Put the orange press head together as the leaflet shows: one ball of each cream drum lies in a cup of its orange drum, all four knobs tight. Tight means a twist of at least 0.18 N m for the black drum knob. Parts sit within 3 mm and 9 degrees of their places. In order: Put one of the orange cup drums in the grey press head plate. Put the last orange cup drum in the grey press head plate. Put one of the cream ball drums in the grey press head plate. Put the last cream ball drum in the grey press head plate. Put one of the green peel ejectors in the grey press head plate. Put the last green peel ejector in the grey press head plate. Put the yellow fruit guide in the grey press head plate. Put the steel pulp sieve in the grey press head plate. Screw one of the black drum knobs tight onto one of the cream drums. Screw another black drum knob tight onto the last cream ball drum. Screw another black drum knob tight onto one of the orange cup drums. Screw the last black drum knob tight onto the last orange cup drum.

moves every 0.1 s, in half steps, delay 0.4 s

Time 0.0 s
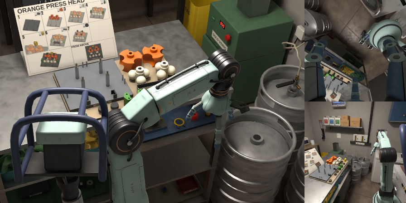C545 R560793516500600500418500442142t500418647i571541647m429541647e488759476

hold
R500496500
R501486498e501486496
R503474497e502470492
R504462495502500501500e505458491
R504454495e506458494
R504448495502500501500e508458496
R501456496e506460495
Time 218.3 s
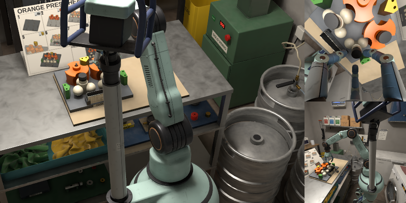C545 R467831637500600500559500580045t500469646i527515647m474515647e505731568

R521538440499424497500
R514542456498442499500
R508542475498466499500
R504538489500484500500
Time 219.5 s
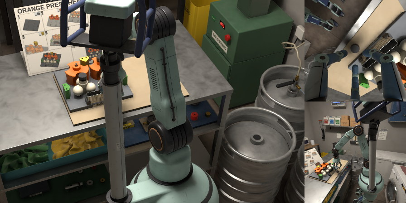C545 R476846610500600500447500585045t500469646i527515647m474515647e511724555

R502522501
R503536503
R501548503
R499552502
R500546500500498500500
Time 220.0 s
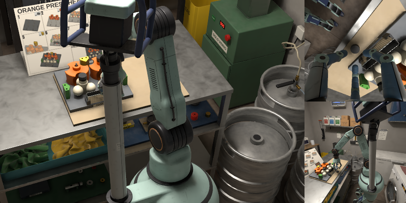C545 R476847610500600500447500585045t500469646i527515647m474515647e511725556

R500536500
R500524500500500500500
R500512500
R500504500
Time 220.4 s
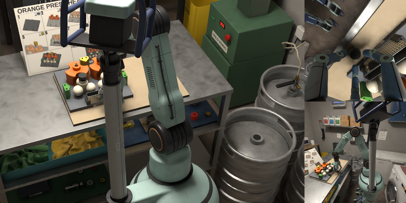C545 R476858610500600500447500585045t500469646i527515647m474515647e507728562

hold
hold
Rt500504500i495498500m505497500
hold
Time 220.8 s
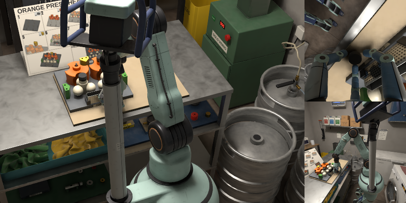C545 R476862610500600500447500585045t500469646i527515647m474515647e505730566

Rt500504500i495498500
Rt500504500i495497500m505497500
Rt500504500i495497500m505497500
Rt500504500i499500500m502499500
Rt500502499i496498498m504498498
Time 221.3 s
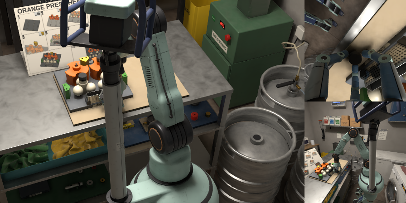C545 R476862610500600500447500585037t500473646i523513647m478513647e505730566

Rt500506497i491495495m509495495
Rt500509496i486492493m513492493
hold
Ri488493495m512494495
hold
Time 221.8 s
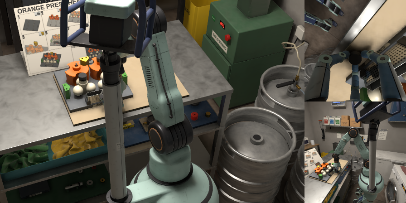C545 R476862610500600500447500585032t500475647i521512647m479512647e505730566

R500498500
R500490500
R500478500
R500452500
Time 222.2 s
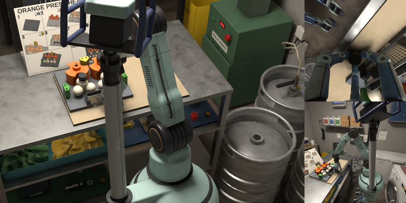C545 R476862610500600500447500585030t500476646i520511646m480510646e505730566

R500426500500498500500
R497412503500490500500
R489408509500478500500
R479420519498458499500
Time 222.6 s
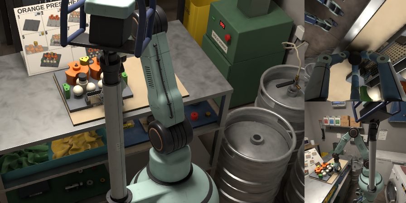C545 R476860610500600500447500585030t500476646i520511646m481511646e506729564

R470432528498438499500
R464460535500428500500
R461484538500422500500
R460496540500418500500
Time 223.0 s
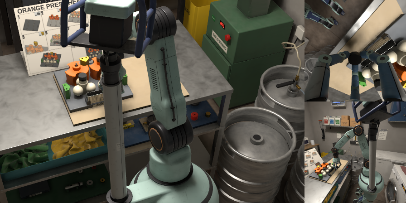C545 R475842611500600500440499580030t500476646i520511646m481511646e512724554

R461500538500420500500
R461498538500422500500
R460498540500420500500
R460500540502418501500
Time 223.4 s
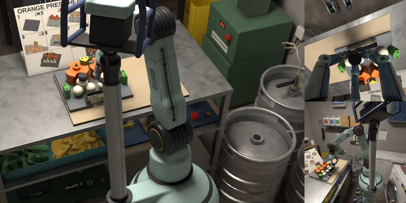C545 R468832618500600500408500538030t500476646i520511646m481511646e510725556

R460500540502420501500
R460500540500418500500
R461500538500420500500
R461502538501420503500
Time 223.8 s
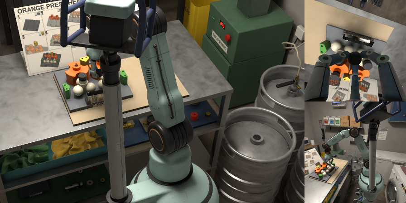C545 R459831627500600499403500478030t500476646i520511646m481511646e504730564

R463502538501418503500
R463500537500420500500
R461500538500418500500
R459500535501420503500
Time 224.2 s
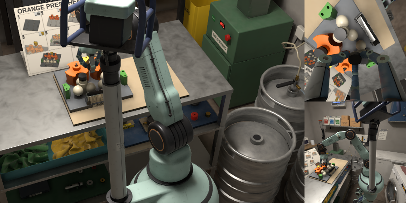C545 R450831635501600499433500426030t500476646i520511646m481511646e498735571

R462500534501422503500
R470500528500434500500
R476500522500450500500
R485504514502470501500
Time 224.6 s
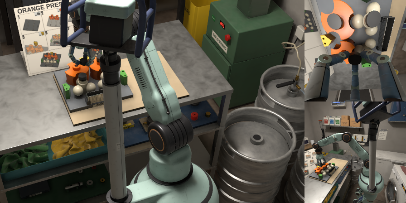C545 R442831644501600499489499401030t500476646i520511646m481511646e491743578

R494508506502488501500
R499514502
R502516501
R502510501
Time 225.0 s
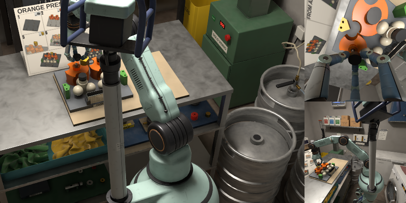C545 R435831650501600499538499408030t500476646i520511646m481511646e486751583

R500504500
hold
hold
hold
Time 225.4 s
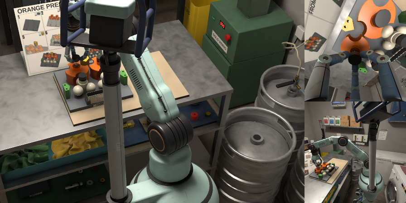C545 R434834651500600500544500410030t500476646i520511646m481511646e486752584

R500502500
R501504498
R501508498t500510496m511493495
R498508499
R498510499
R500510500
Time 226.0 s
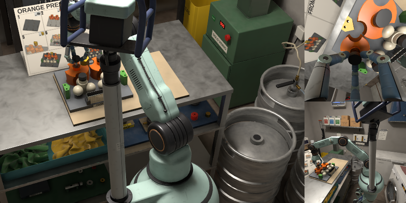C545 R434835651500600500543500410030t500476646i520511646m481511646e486752584

R500510500
R500510500
R500512500
R500510500
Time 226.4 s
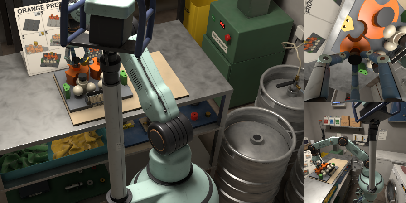C545 R434836651500600500543500410030t500476646i520511646m480510646e485752584

R500506500
hold
hold
R500504500500524500500
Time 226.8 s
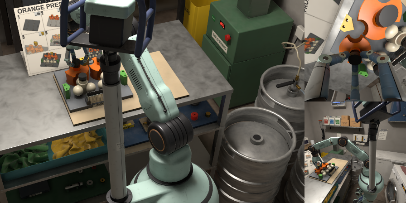C545 R434839651500600500543500410030t500476646i520511646m480510646e485753584

R500502500500566500500
R500502500500594500500
R500502500500602500500
R500502500500606500500
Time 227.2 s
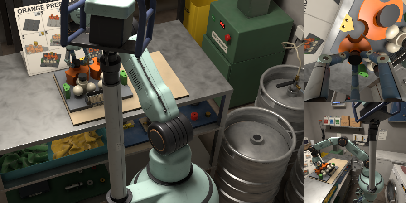C545 R434839651500600500541500409030t500476646i520511646m481511646e485753584

R500502500500606500500
R500502500500604500500
R500502500500602500500
R502502501499604502500
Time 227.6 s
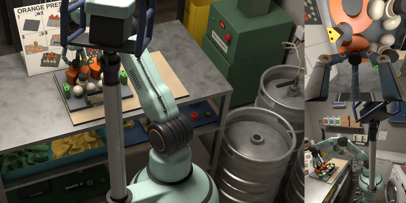C545 R434839651500600500473500404030t500476646i520511646m481511646e485753584

R502502501499606502500
R501502498498604499500
R501502498498602499500
R500502500500604500500
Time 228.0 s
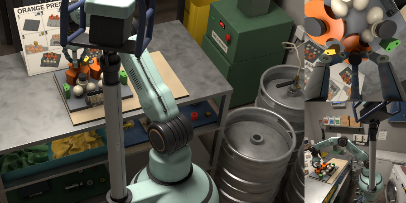C545 R434839651500600500412500452030t500476646i520511646m480511646e485753584

R501502498500606500500
R501502498500604500500
R501502498500602500500
R501502498500602500500
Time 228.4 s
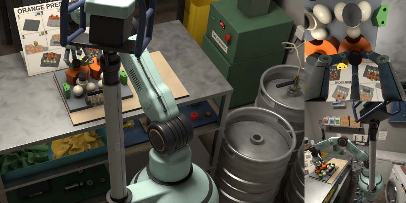C545 R434839651500600500404500529030t500477646i519512646m480511646e485753584

R501502498499604502500
R500502500499604502500
R500502500498604499500
R501502498498606499500t500508497m512493495
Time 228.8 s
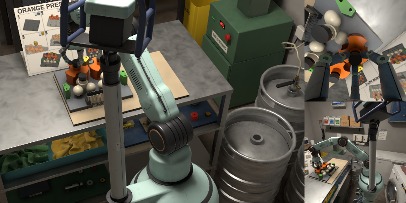C545 R434840651500600501454500589030t500477646i519512646m480511646e485753584

R501502498500604500500
R501502498500604500500
R498502499500604500500
R498502499500606500500
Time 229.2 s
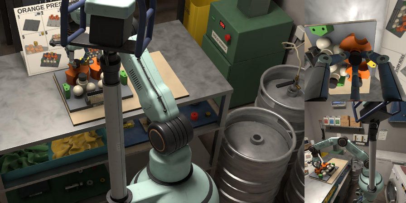C545 R434840651500600500530500595030t500477646i520512646m480511646e485753585

R498502499500604500500
R500502500500602500500
R500502500500604500500
R500502500500604500500
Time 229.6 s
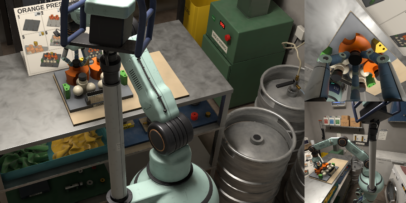C545 R434840651500600500590500545030t500477646i520511646m481512646e485753585

R500502500500594500500
R500500500500556500500
hold
hold
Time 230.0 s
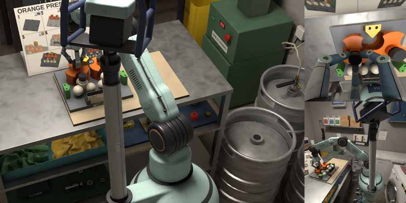C545 R434840651500600500595500467030t500477646i520511646m481512646e485753585

Ri488494495m511493495
Rt500504499i494497498m505497498
Rt500499500i501500500m500501500
R500500500500498500500t500498500i502501500m498501500
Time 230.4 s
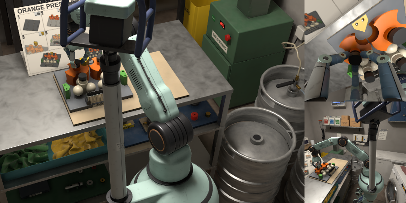C545 R434840651500600500578500437030t500477646i520511646m481511646e485753584

R499500502500490500500t500496500i504502500m496502500
R499500502500452500500t500496500
R500498500500412500500t500498500
R499500497500394500500t500499500i502502500m497502500
R499500497500392500500t500499500
R500500500500392500500m498501500
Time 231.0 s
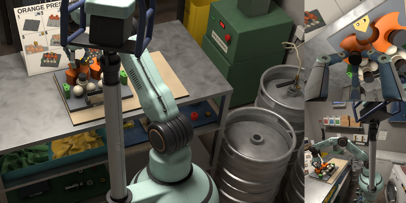C545 R434840651500600500583500444037t500473646i523513647m478513646e485753585

R502500501500392500500
R502500501500392500500
R499500502500392500500
R499500502500392500500
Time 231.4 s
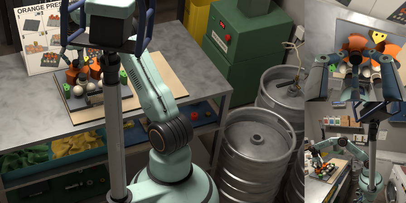C545 R434839650500600500598500520042t500471646i525515647m475515646e485753584

R500500500500392500500
R500500500500390500500
R500500500500392500500
R500500500500392500500
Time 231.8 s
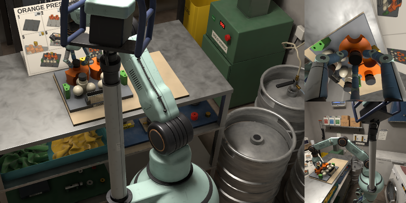C545 R434839651500600500552500586043t500471646i526515647m474515647e485753584

R500500500500390500500
R500500500500390500500
R498500499500392500500
R498500499500392500500
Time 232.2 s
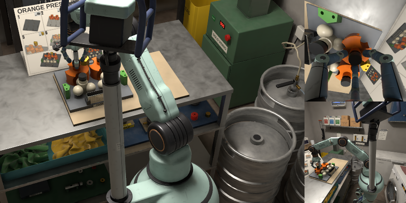C545 R434839651500600500472500596043t500471646i526515647m474515647e485753584

R500500500500392500500
R500500500500392500500
R500500500501392498500
R500500500501392498500
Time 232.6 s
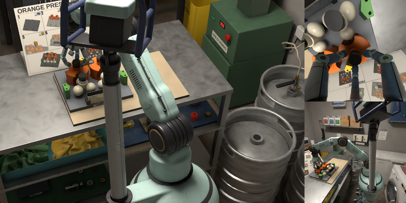C545 R434839651499600500410499544043t500471646i526515647m474515647e485753584

R500500500500392500500
R500500500500392500500
R500500500500394500500
R500500500500392500500
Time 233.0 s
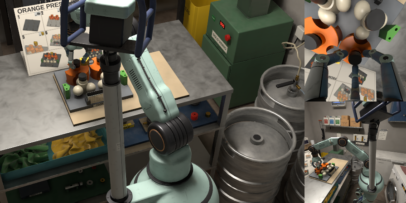C545 R434839651500600500407500463043t500471646i526515647m474515647e485753585

R500500500500392500500
R500500500500392500500
R500500500500398500500
R500500500502436501500
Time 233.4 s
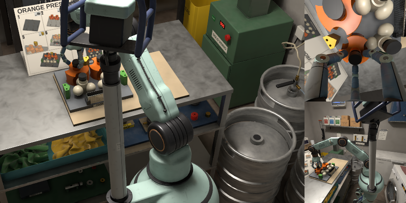C545 R434839651500600500464500407043t500471646i526515647m474515647e485753585

R500500500502476501500
R500500500500496500500
hold
Rt500504500i496497500m504498500
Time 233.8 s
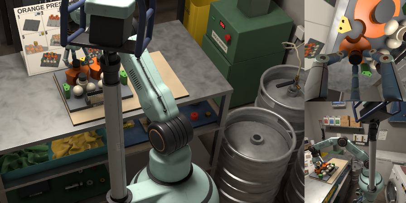C545 R434839651500600500538500408043t500471646i526515647m474515647e485753585

hold
Ri496497500m504498500
Rt500504501i495497500m504497500
Ri499500500m504497500
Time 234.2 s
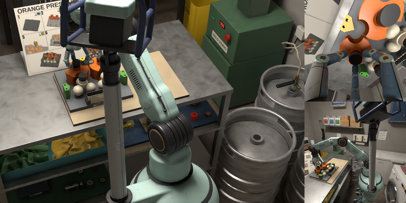C545 R434839651500600500542500409043t500471646i526515647m474515647e485753584

Rt500504500m504497500
R500500500t500502499i495497498m503499499
Rt500506497i490494496m507496497
R500500500500508500500t500507497i488493495m509495496
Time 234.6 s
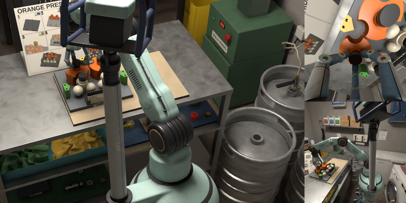C545 R434839651500600500542500409033t500476647i522512647m479512647e485753584

R500500500500546500500
R500500500500586500500m508495496
R500500500500604500500t500507497m508495496
R500500500500610500500t500508497i488494495m510494495
R500500500500612500500t500509496i486493494m511493495
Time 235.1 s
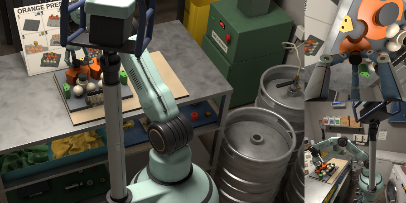C545 R434839651500600500535500406030t500477646i521511647m480512647e485753584

R500500500500608500500
R500498500500610500500
R501498498500610500500
R501498498500608500500t500510496
